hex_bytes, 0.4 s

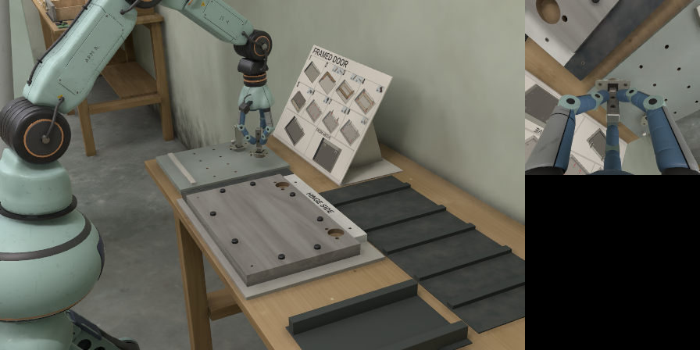R -42 610 1581, 1 100 1, -66 0 75, 14, tips 0 -14 146, 13 7 146, -14 8 146. Base. Camera 699, -2 41 91, 100 5 0

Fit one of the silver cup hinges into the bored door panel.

9115457E97FF800978FF8800800800800800800800800800800800800
